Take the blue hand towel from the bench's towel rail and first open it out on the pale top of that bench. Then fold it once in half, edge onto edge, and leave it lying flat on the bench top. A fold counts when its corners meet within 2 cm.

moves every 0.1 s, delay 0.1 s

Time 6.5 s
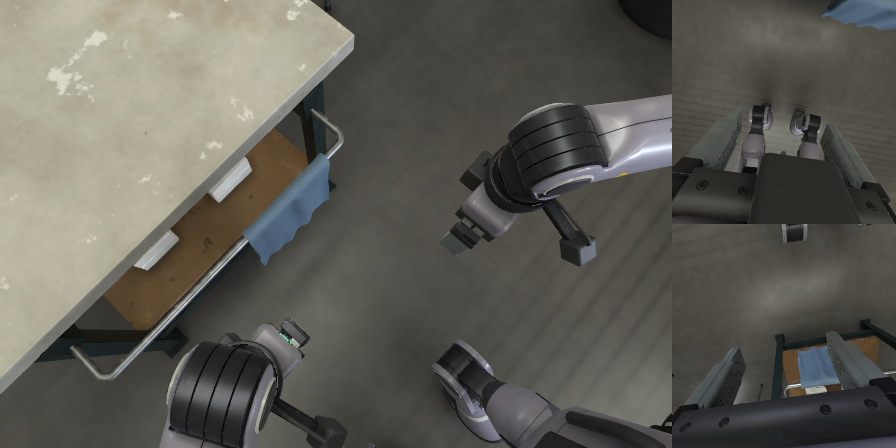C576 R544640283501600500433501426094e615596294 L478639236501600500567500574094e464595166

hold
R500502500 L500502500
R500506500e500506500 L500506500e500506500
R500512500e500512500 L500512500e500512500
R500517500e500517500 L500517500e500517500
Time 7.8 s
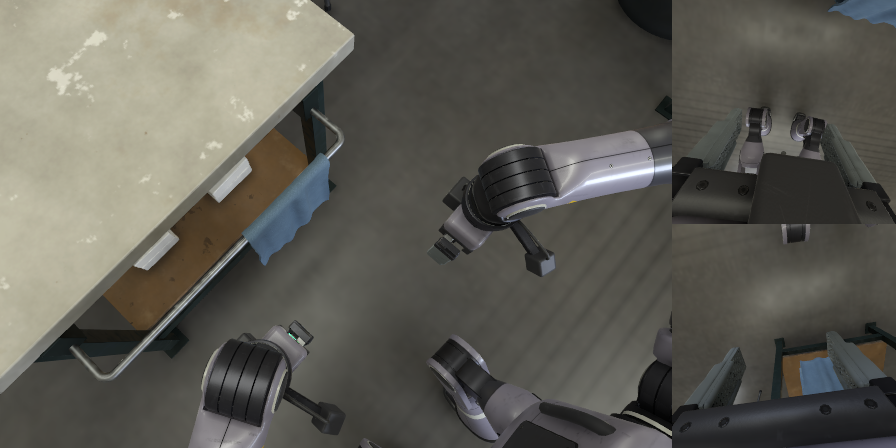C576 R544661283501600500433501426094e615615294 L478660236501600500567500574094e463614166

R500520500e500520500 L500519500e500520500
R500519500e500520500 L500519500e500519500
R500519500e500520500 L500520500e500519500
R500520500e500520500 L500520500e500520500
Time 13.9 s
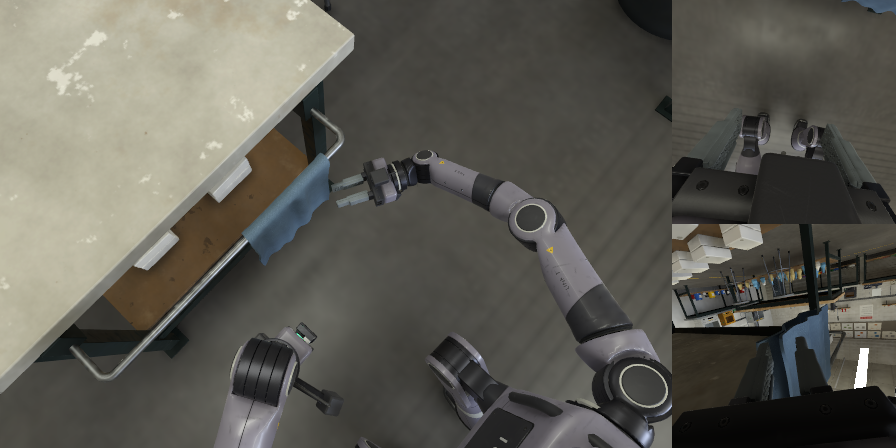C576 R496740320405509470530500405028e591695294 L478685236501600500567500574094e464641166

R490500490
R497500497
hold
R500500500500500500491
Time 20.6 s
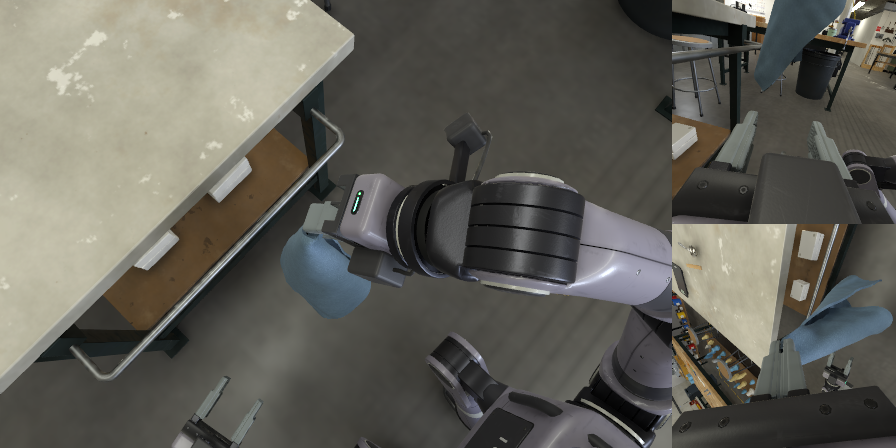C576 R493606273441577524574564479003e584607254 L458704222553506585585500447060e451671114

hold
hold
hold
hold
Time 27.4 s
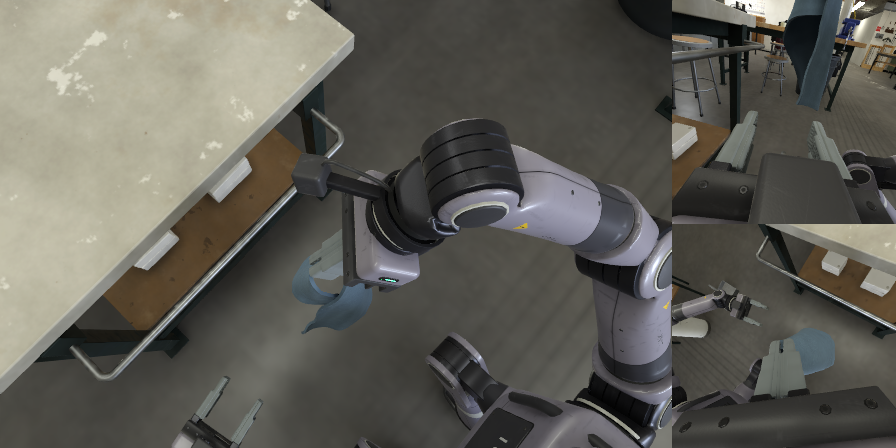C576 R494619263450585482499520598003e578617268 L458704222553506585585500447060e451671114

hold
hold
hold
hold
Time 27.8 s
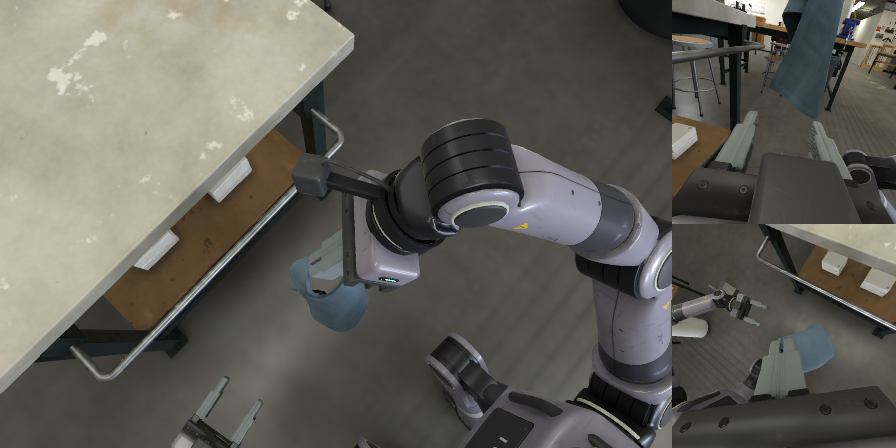C576 R494619263450585482499520598003e578617268 L458704222553506585585500447060e451671114

hold
hold
hold
hold
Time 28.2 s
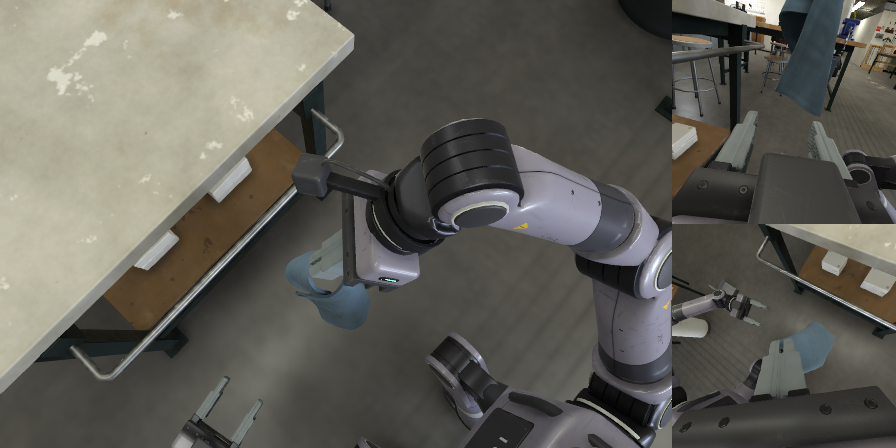C576 R494619263450585482499520598003e578617268 L458704222553506585585500447060e451671114

hold
hold
hold
hold
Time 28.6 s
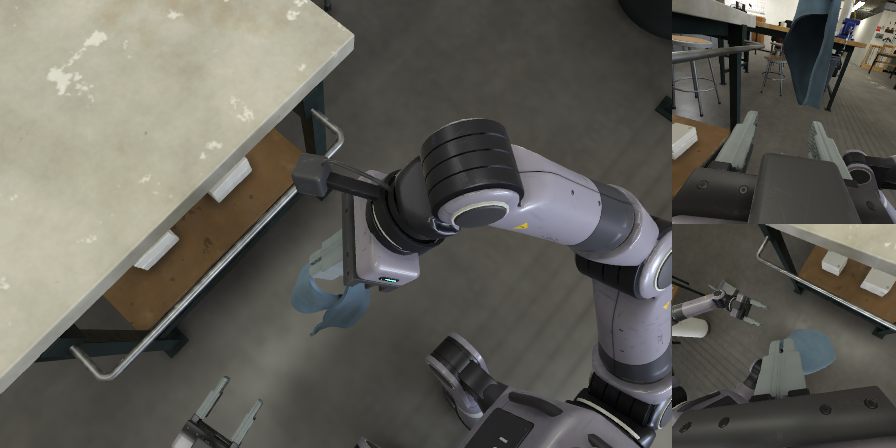C576 R494619263450585482499520598003e578617268 L458704222553506585585500447060e451671114

hold
hold
hold
hold
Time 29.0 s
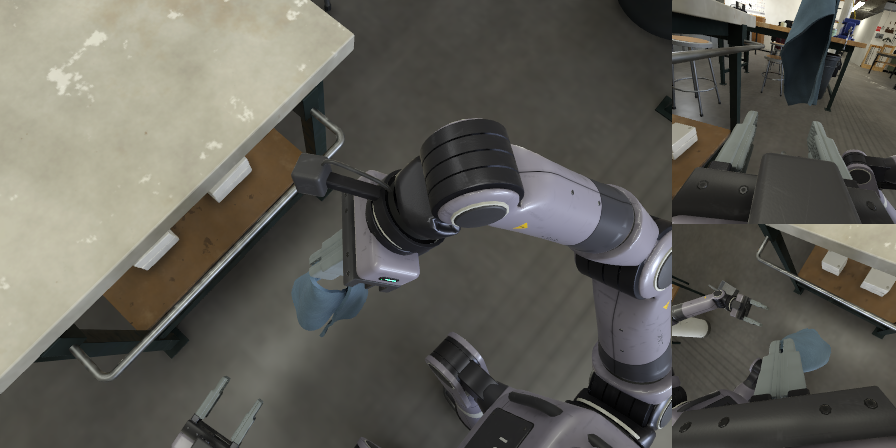C576 R494619263450585482499520598003e578617268 L458704222553506585585500447060e451671114

hold
hold
hold
hold
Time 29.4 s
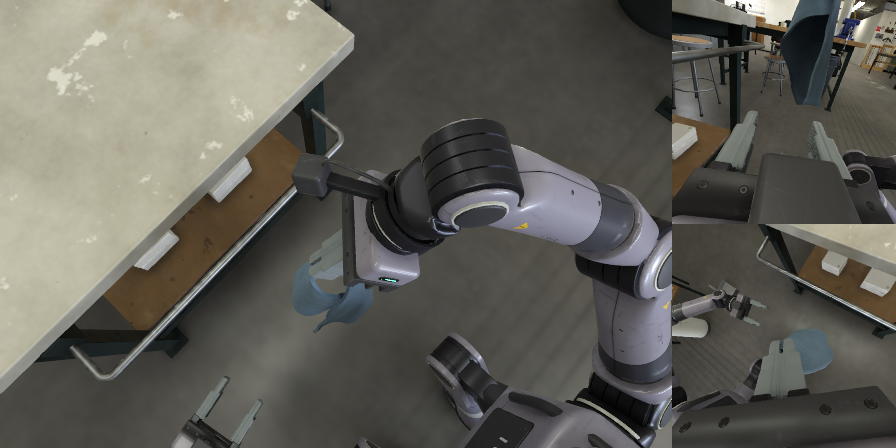C576 R494619263450585482499520598003e578617268 L458704222553506585585500447060e451671114

hold
hold
hold
hold
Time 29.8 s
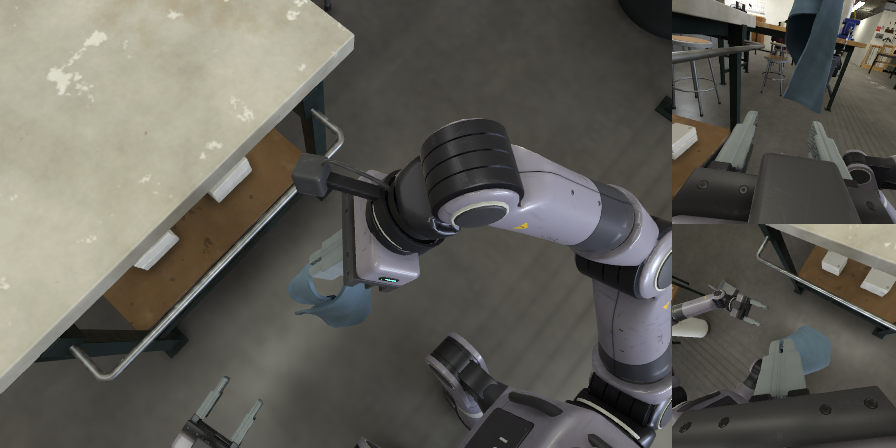C576 R494619263450585482499520598003e578617268 L458704222553506585585500447060e451671114

hold
hold
hold
hold
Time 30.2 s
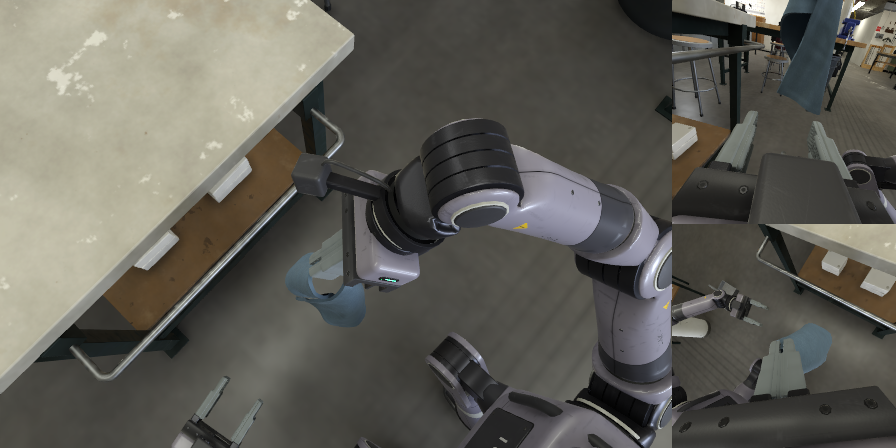C576 R494619263450585482499520598003e578617268 L458704222553506585585500447060e451671114

hold
hold
hold
hold
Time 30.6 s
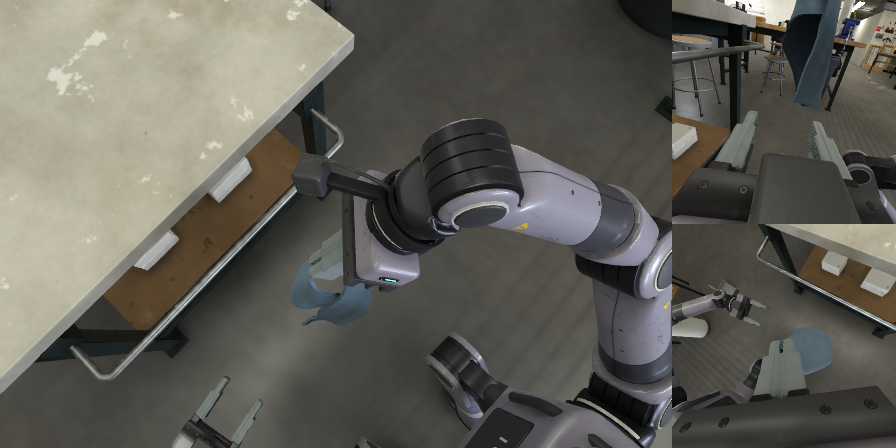C576 R494619263450585482499520598003e578617268 L458704222553506585585500447060e451671114

hold
hold
hold
hold
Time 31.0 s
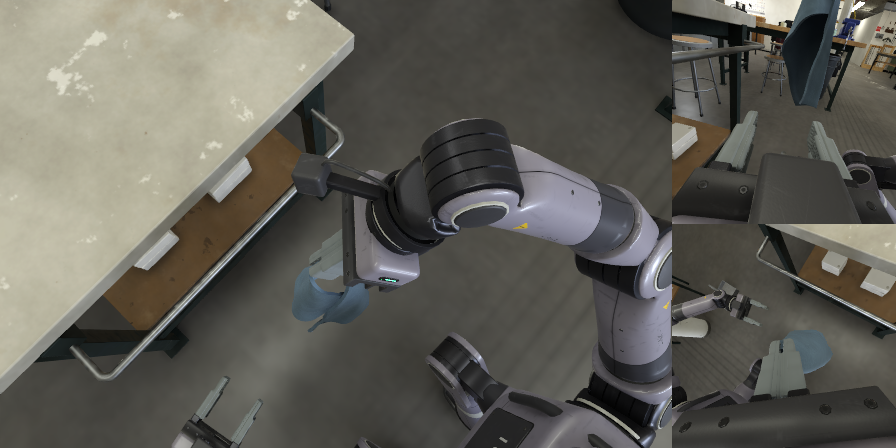C576 R494619263450585482499520598003e578617268 L458704222553506585585500447060e451671114

hold
hold
hold
hold
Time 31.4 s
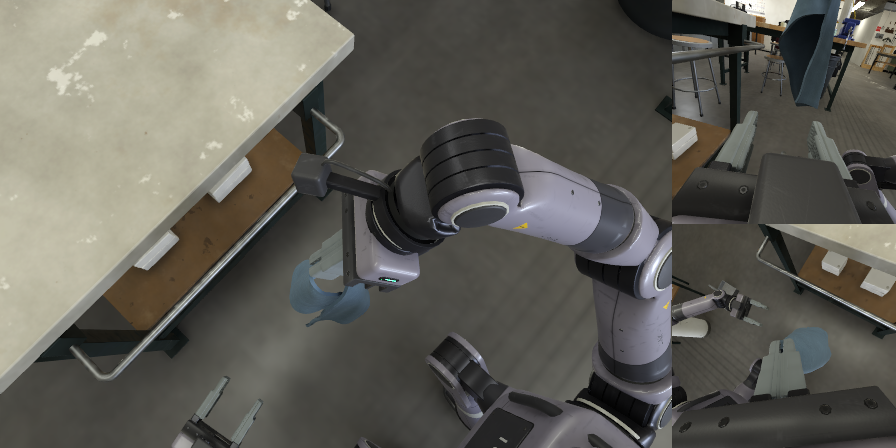C576 R494619263450585482499520598003e578617268 L458704222553506585585500447060e451671114

hold
hold
hold
hold
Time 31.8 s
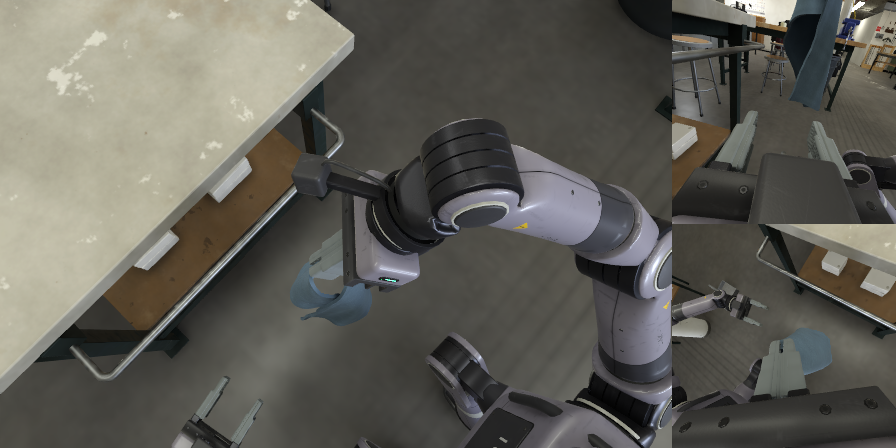C576 R494619263450585482499520598003e578617268 L458704222553506585585500447060e451671114

hold
hold
hold
hold
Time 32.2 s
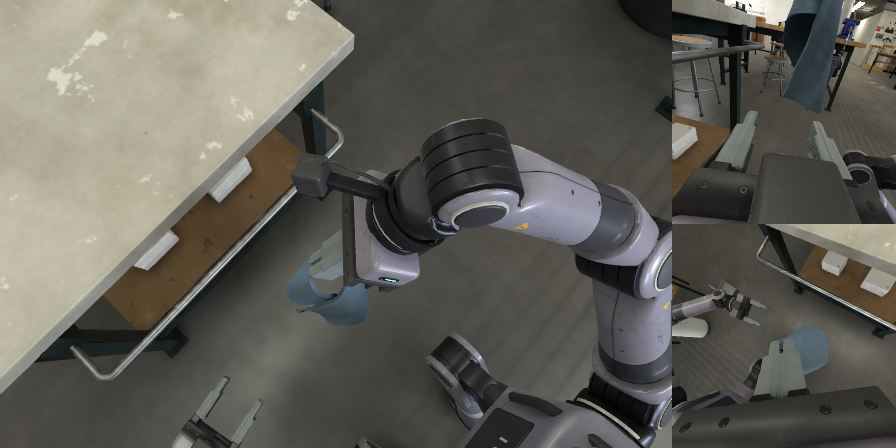C576 R494619263450585482499520598003e578617268 L458704222553506585585500447060e451671114

hold
hold
hold
hold
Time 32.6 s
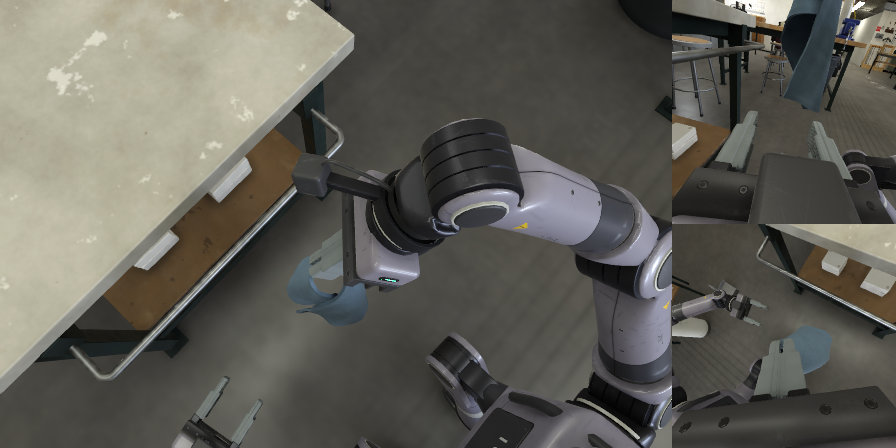C576 R494619263450585482499520598003e578617268 L458704222553506585585500447060e451671114

hold
hold
hold
hold
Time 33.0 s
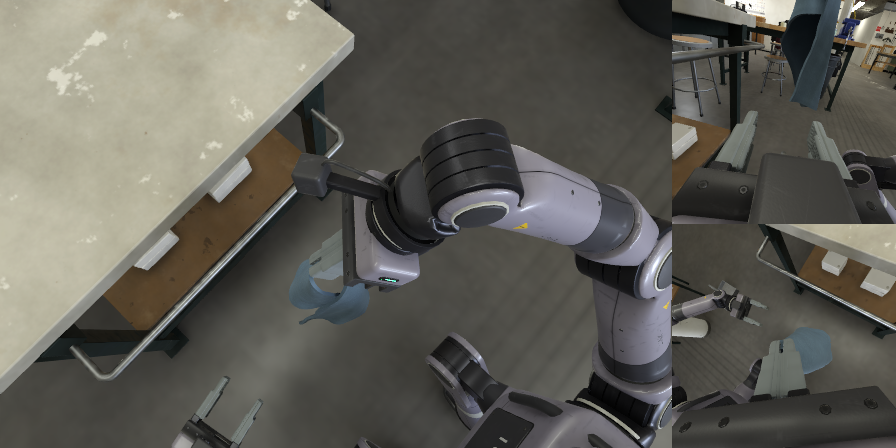C576 R494619263450585482499520598003e578617268 L458704222553506585585500447060e451671114

hold
hold
hold
hold
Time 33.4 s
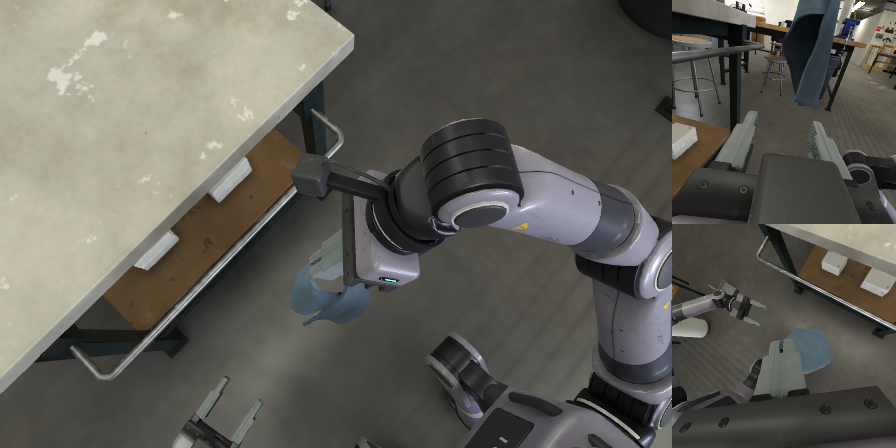C576 R494619263450585482499520598003e578617268 L458704222553506585585500447060e451671114

hold
hold
hold
hold
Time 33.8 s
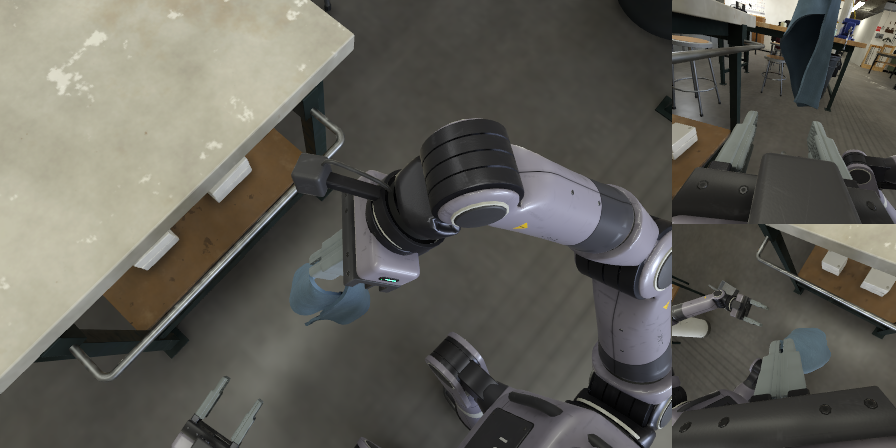C576 R494619263450585482499520598003e578617268 L458704222553506585585500447060e451671114

hold
hold
hold
hold
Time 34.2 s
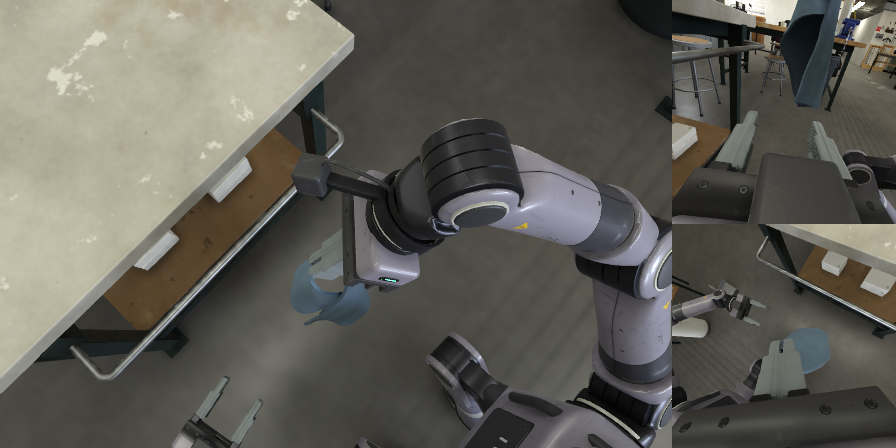C576 R494619263450585482499520598003e578617268 L458704222553506585585500447060e451671114

hold
hold
hold
hold
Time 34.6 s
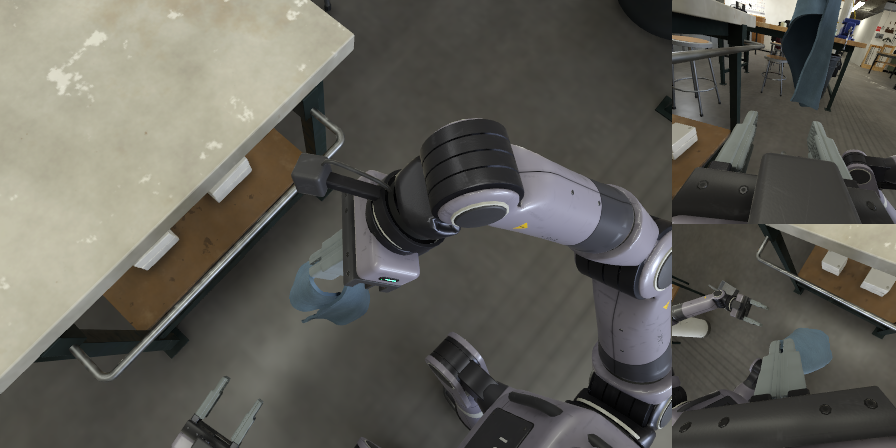C576 R494619263450585482499520598003e578617268 L458704222553506585585500447060e451671114

hold
hold
hold
hold
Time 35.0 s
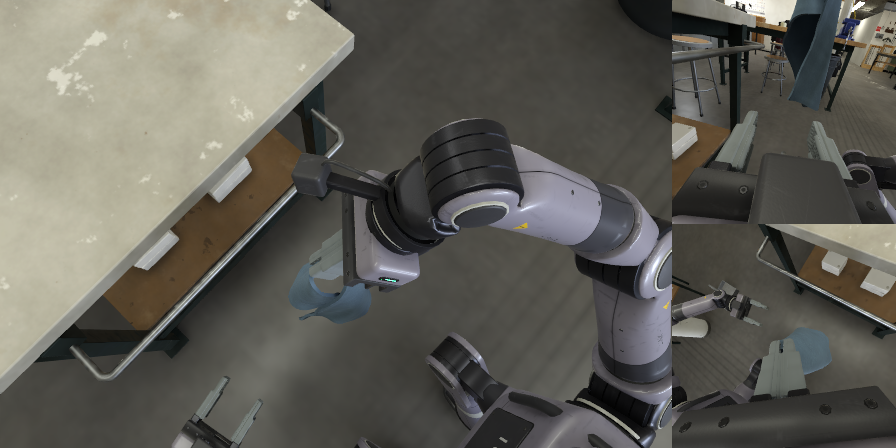C576 R494619263450585482499520598003e578617268 L458704222553506585585500447060e451671114

hold
hold
hold
hold
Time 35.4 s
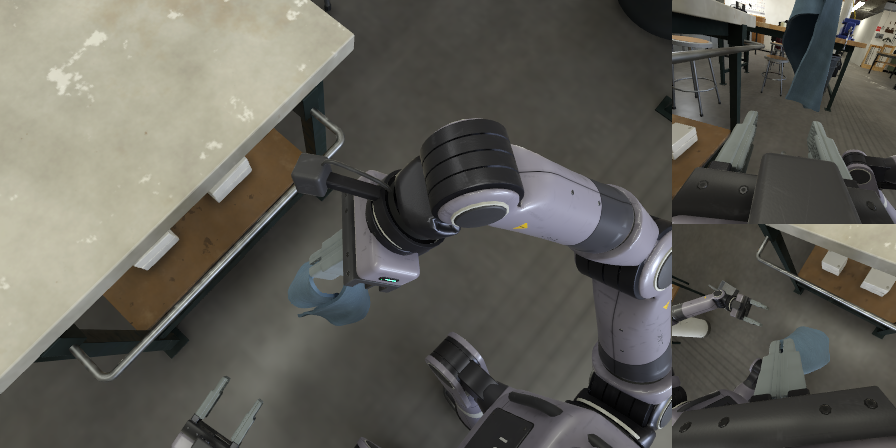C576 R494619263450585482499520598003e578617268 L458704222553506585585500447060e451671114

hold
hold
hold
L501501502500501500500
L508503515501507499500
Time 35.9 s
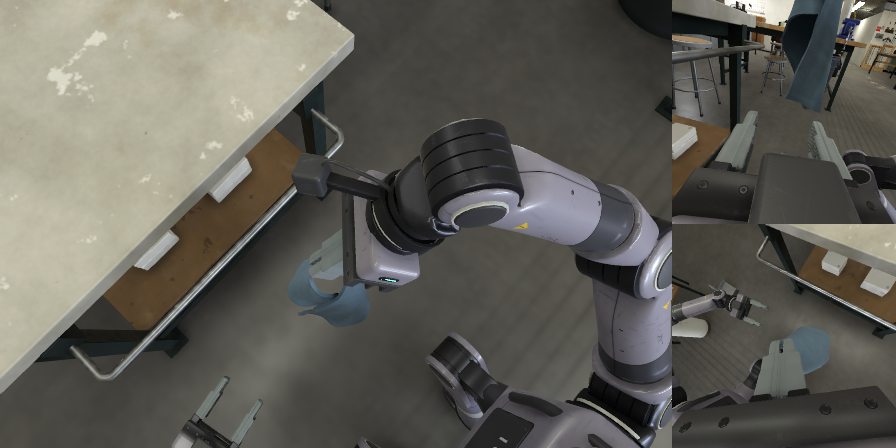C576 R494619263450585482499520598003e578617268 L458704222553506584585500447060e451671114

L517506529502514499500
L521508536502517499500
L521508536501517498500
L520508537501517498500
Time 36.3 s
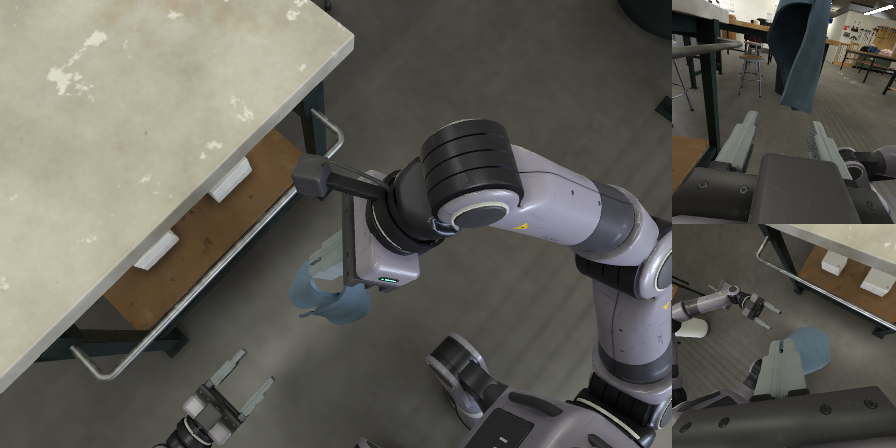C576 R494619263450585482499520598003e578617267 L465707235569503572572500431060e449674130

L519507534502515499500
L512504520501509499500
L504502507
hold
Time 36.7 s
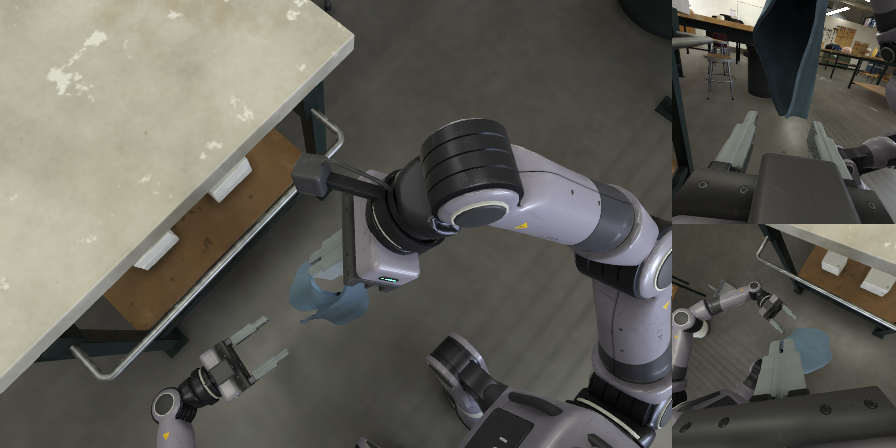C576 R494619263450585482499520598003e578617267 L472709246581500558558500419060e452680152

hold
hold
hold
hold
L499500500
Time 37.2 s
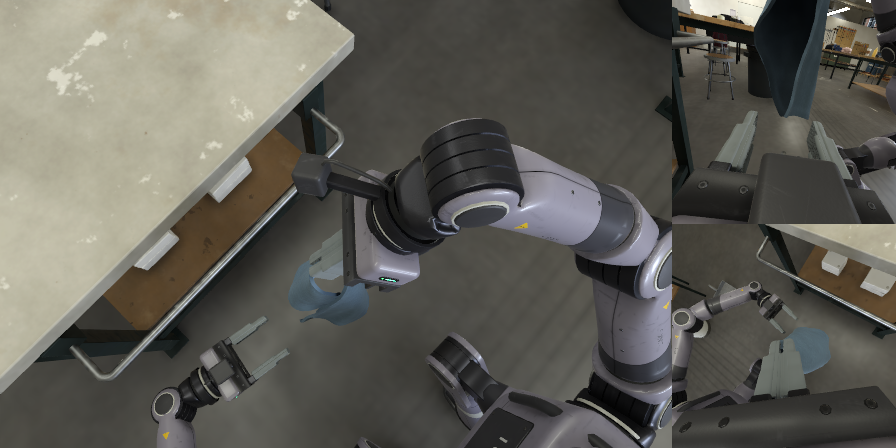C576 R494619263450585482499520598003e578617268 L471709246581500558558500419060e452680153

hold
hold
hold
hold
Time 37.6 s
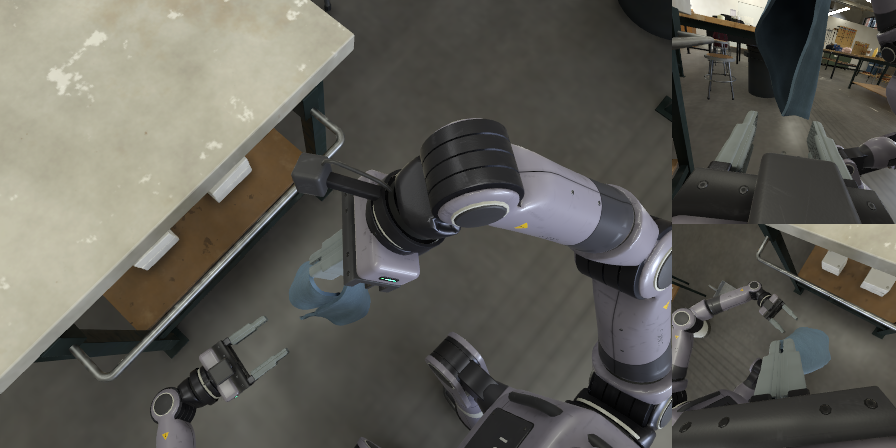C576 R494619263450585482499520598003e578617268 L471709246581500559559500419060e452680153

hold
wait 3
L509500506496500507496e499485503
L517500513491500512491
L522500516490500514500
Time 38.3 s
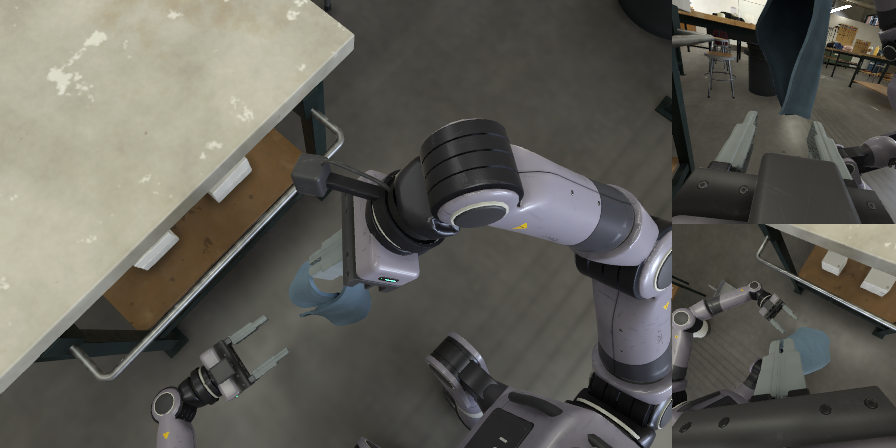C576 R494619263450585482499520598003e578617268 L472709247581504558559500419060e452677153

R500500500 L521504515492500512487
L523504516495500507500
L522505516
L515504511
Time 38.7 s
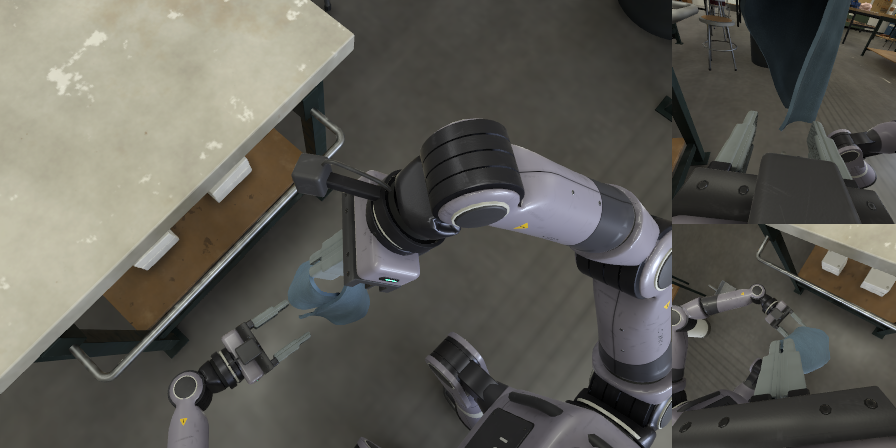C576 R494619263450585482499520598003e578617268 L482710254579524557558500419060e453669157

hold
hold
L499500500500500500472
L500500500
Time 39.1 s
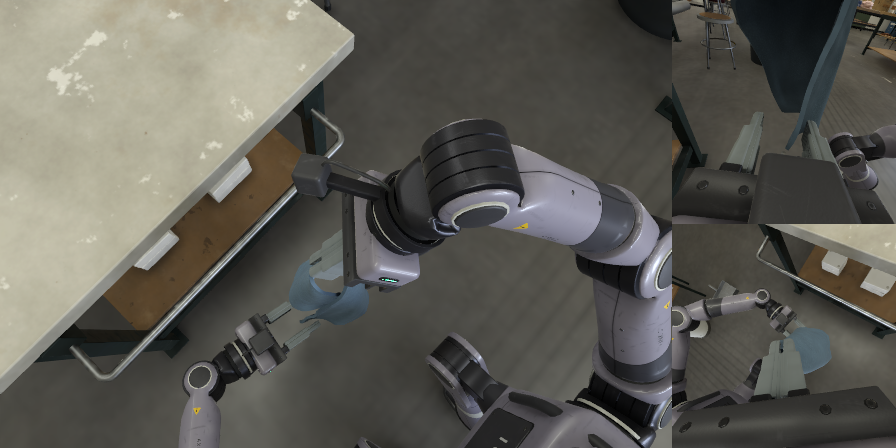C576 R494619263450585482499520598003e578617268 L486711256579524557558500419047e454669160

hold
hold
L499500500500500500481
hold
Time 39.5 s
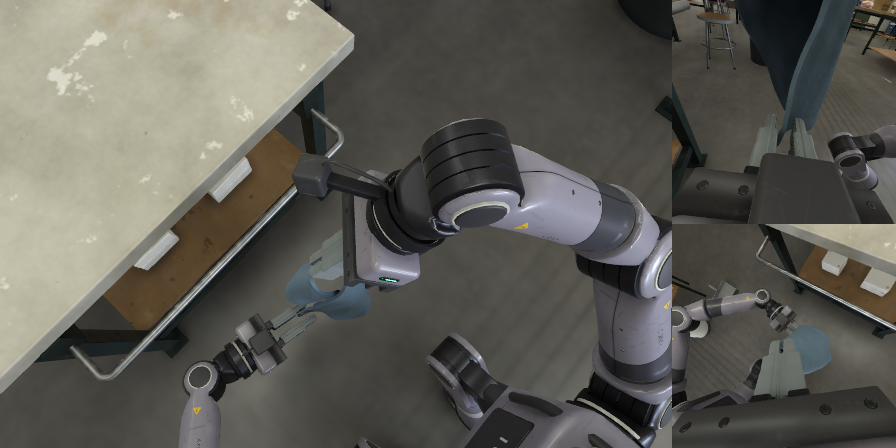C576 R494619263450585482499520598003e578617268 L486711256579524557558500419019e454669160

hold
hold
hold
hold
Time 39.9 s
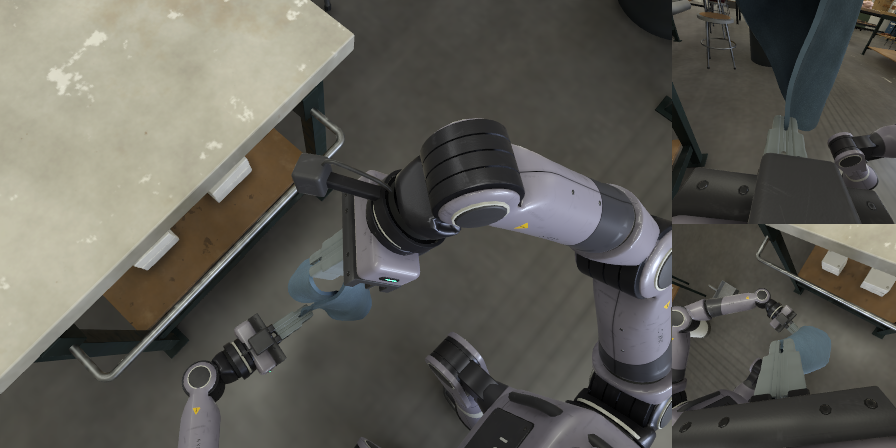C576 R494619263450585482499520598003e578617268 L486711256579524557558500419003e454669160

hold
L501500500
hold
hold
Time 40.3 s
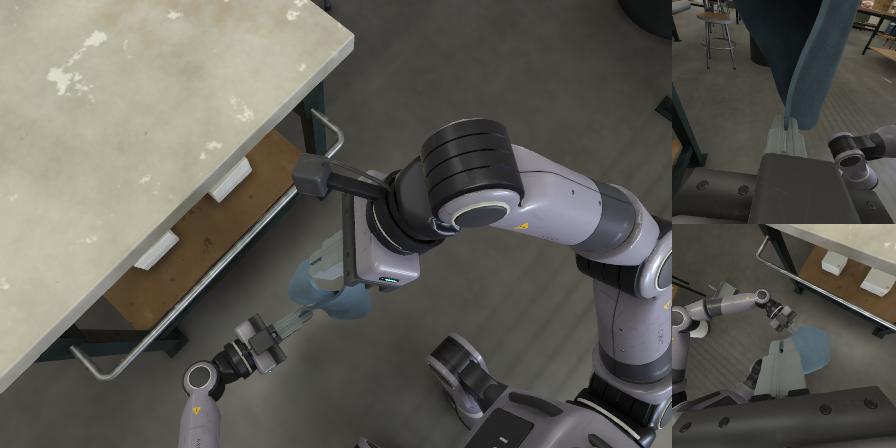C576 R494619263450585482499520598003e578617268 L486711256579524556558500419003e454669160

L500500500
hold
hold
hold
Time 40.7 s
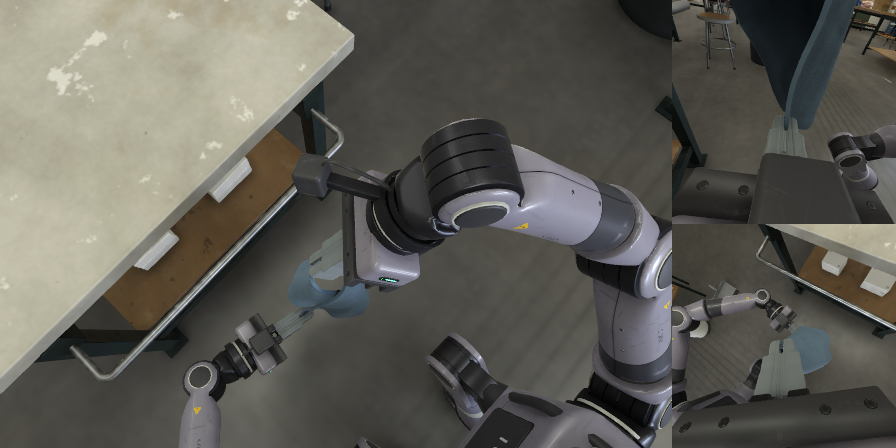C576 R494619263450585482499520598003e578617268 L486711256579524557558500419003e454669160

hold
hold
hold
hold
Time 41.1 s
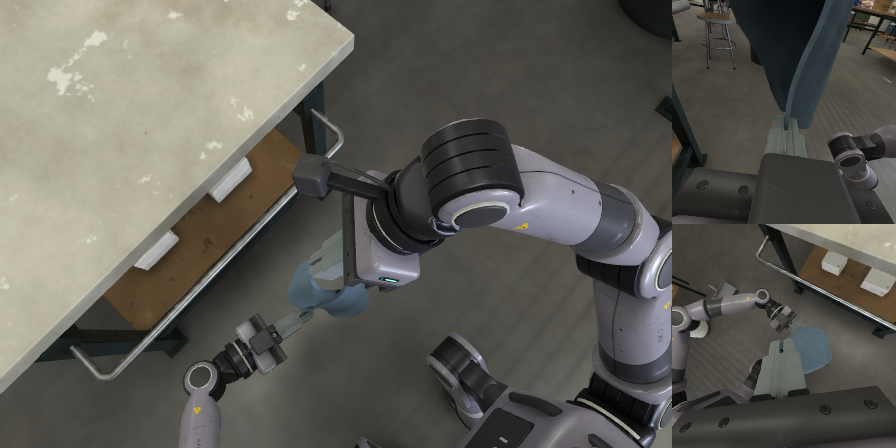C576 R494619263450585482499520598003e578617268 L486711256579524557558500419003e454669160

R502502505496509501500e511498505 L493486493506493505500
R503504511491518502500e520499511 L486472487511487511500
R504503513489521503500 L483464483514484514500
R503505514489521503500 L483466483514484513500
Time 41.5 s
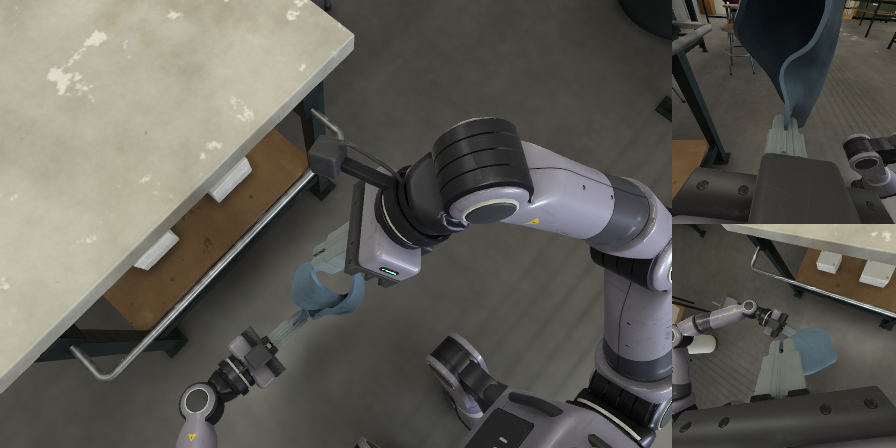C576 R495620266445582484515528595003e583617270 L482704253568525568567514427003e451665150

R504505514489522502500 L482466482514484513500
R504504514489522502500 L483465483513485513500
R503505514489522503500 L482465484511486514500
R503506514489521504500 L480465486509487516500
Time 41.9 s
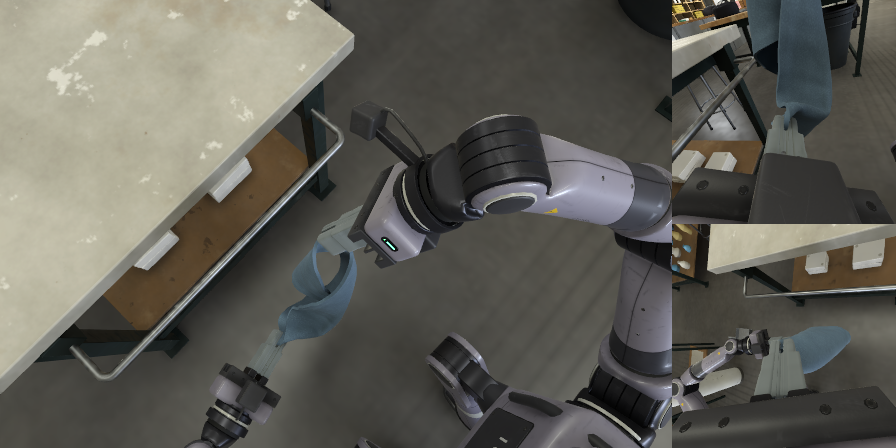C576 R496622272438578490542543580003e591617275 L474689245545521587576541450003e449661129

R502506516489521505500 L478464488504489519500
R501506517489520505500 L476464489499490521500
R501507517489519506500 L476464490496490522500
R500507517489519506500 L474463490496490522500
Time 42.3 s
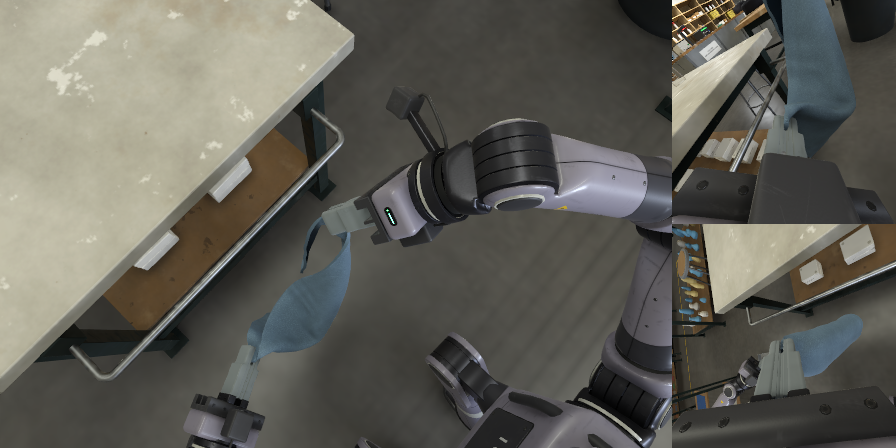C576 R497625279430572498559558556003e599619278 L464673240524528593568564464003e454648119

R500507517489519506500 L474463491496491522500
R500507518489519507500e515500501 L474463491496491523500
R500508518489518508500e516500501 L476464494495491522500e534458502
R498508518489517509500 L477465498493491520500e527468506
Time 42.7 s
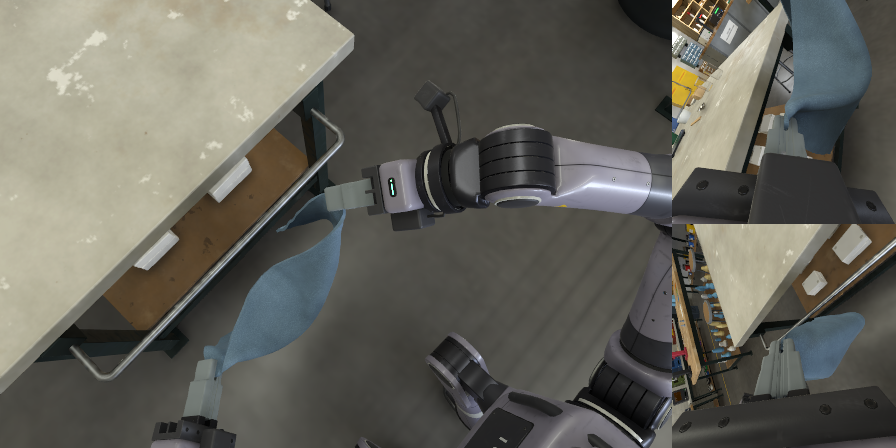C576 R497628286424565508564572528003e605620279 L453657236501537593548582467003e466626115

R496510520489518511500 L477466501492491519500e523475511
R496510521489518513500 L477466503491491519500e522478515
R497510521489518513500e510506505 L477466504491491519500e522479519
R497511521489517512500e506508508 L479467504491492518500e519482519
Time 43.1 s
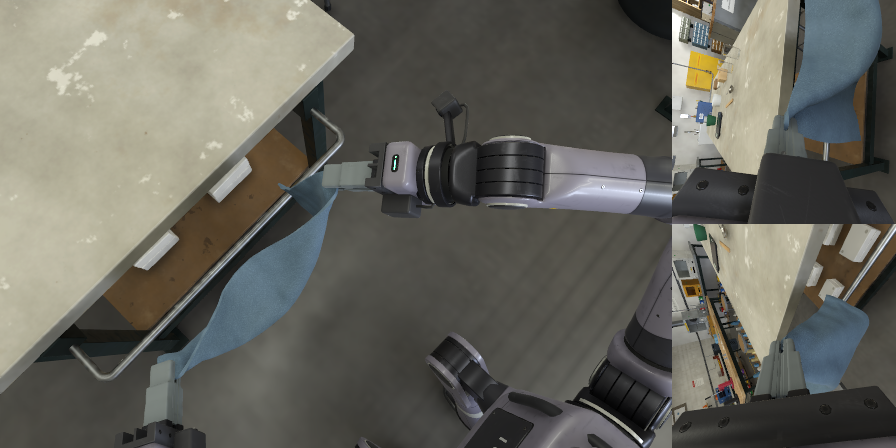C576 R496632295418553519554584500003e611621280 L443642237477545586528588462003e477614119

R497508514493511508500e503506506 L486479503494495512500e511489513
L495492501
R500499500499501501500 L499499500
L501500500500500500500
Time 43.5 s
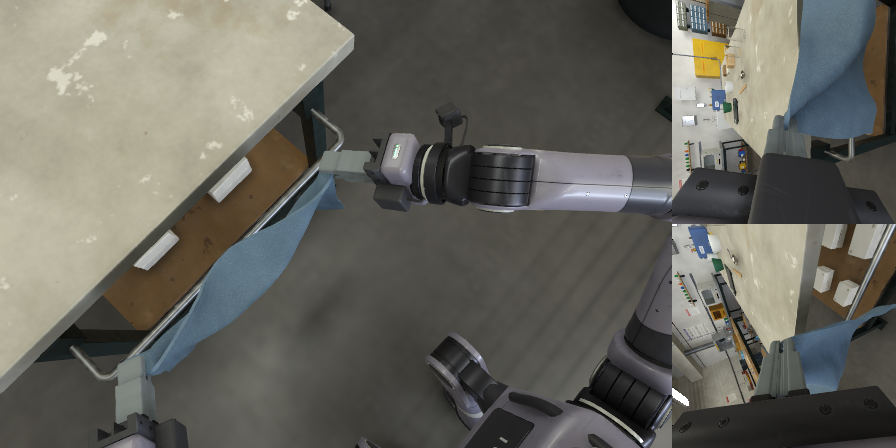C576 R495635300416547526545588486003e612623282 L439635238466547581518588457003e482609125

hold
hold
hold
L500500500
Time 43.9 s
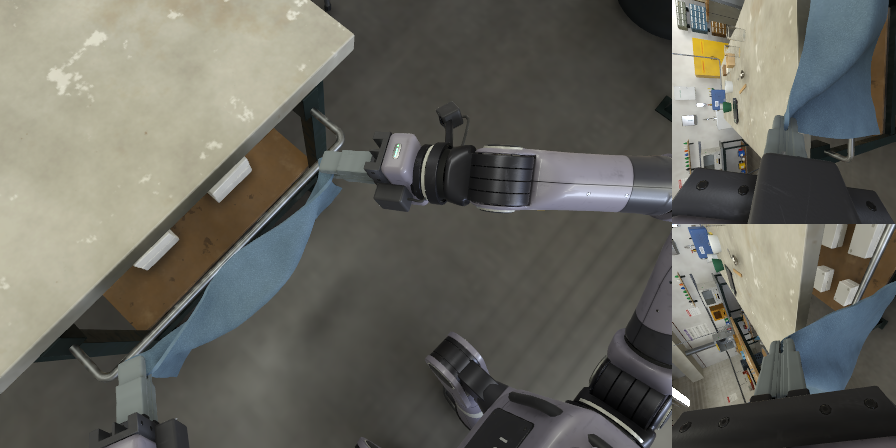C576 R495635300416547526545588486003e612623282 L439635238466547581518588457003e482609125

hold
hold
hold
hold
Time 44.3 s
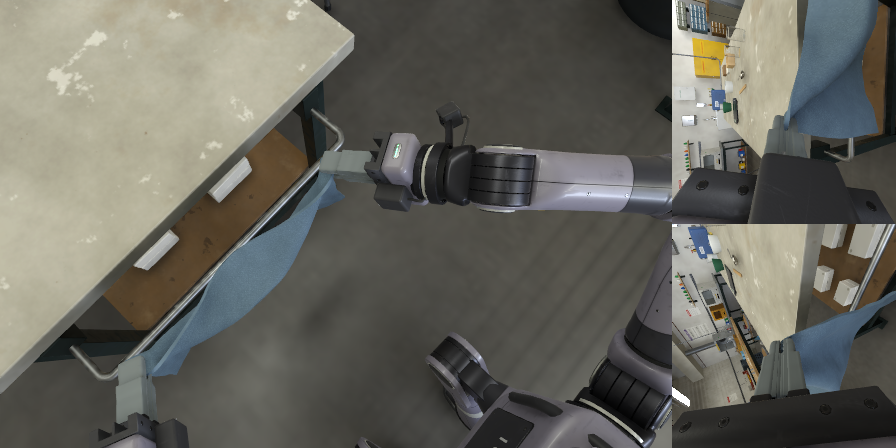C576 R495635300416547526545588486003e612623282 L439635238466547581518588457003e482609125

hold
hold
hold
hold
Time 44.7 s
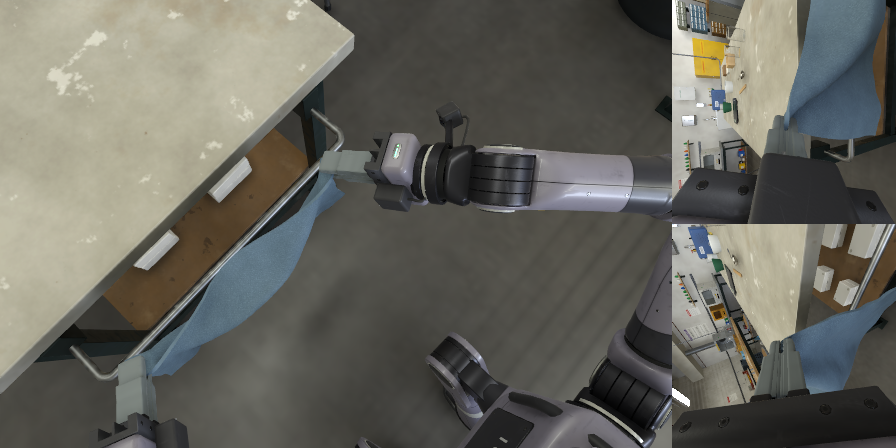C576 R495635300416547526545588486003e612623282 L439635238466547581518588457003e482609125

hold
hold
hold
hold
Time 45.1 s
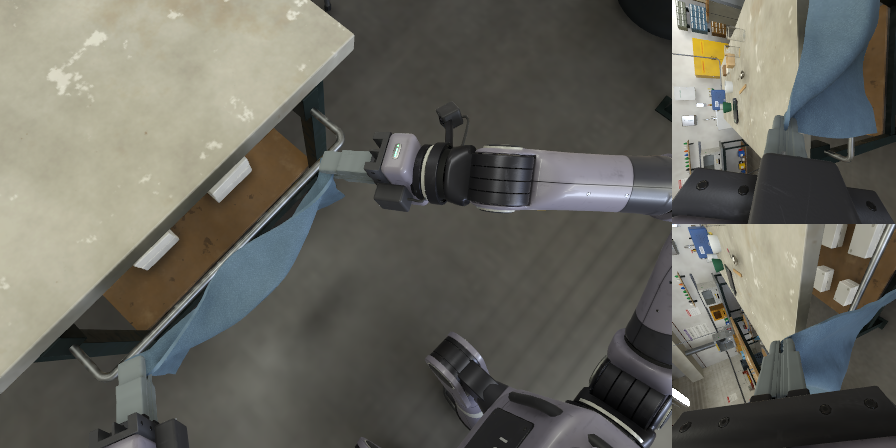C576 R495635299416547526545588486003e612623282 L439635238466547581518588457003e482609125

hold
hold
hold
hold
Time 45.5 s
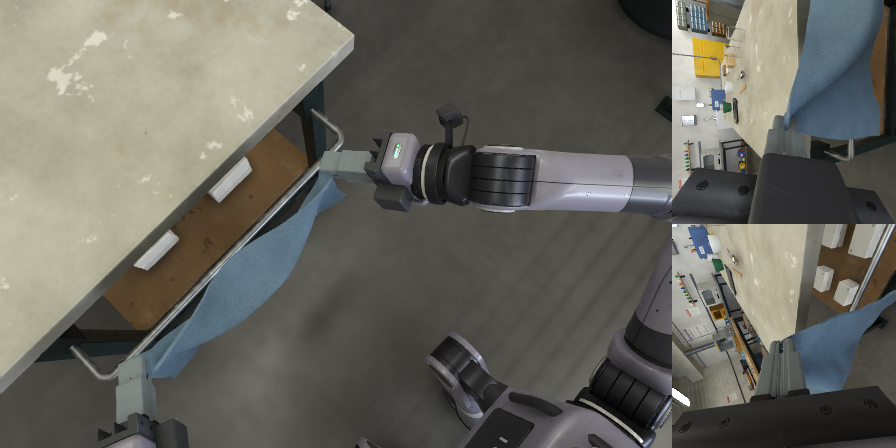C576 R495635299416547526545588486003e612623282 L439635238466547581518588457003e482609125

hold
hold
hold
hold
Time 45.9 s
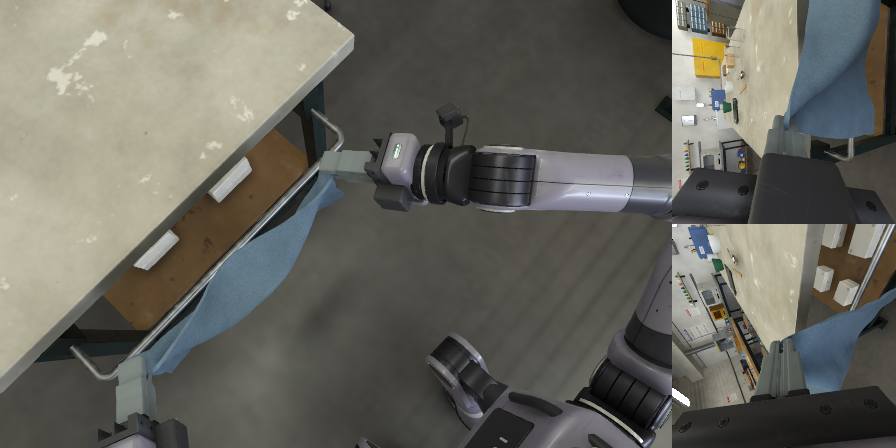C576 R495635299416547526545588486003e612623282 L439635238466547581518588457003e482609125

hold
hold
hold
hold
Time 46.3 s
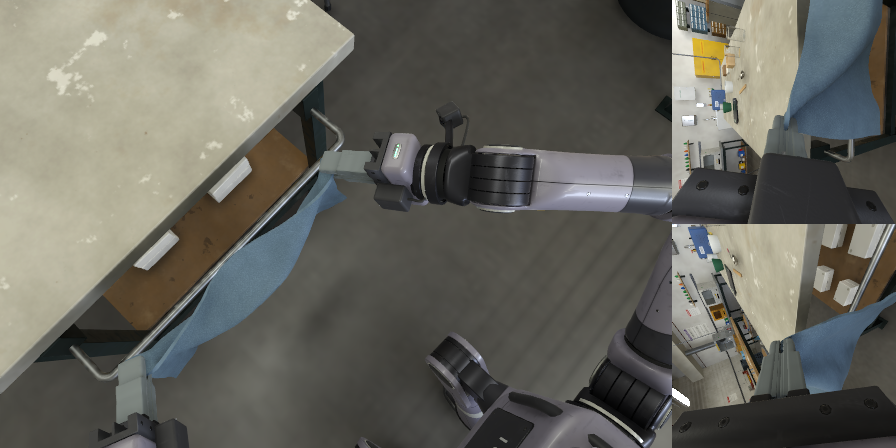C576 R495635299416547526545588486003e612623282 L439635238466547581518588457003e482609125

hold
hold
hold
hold
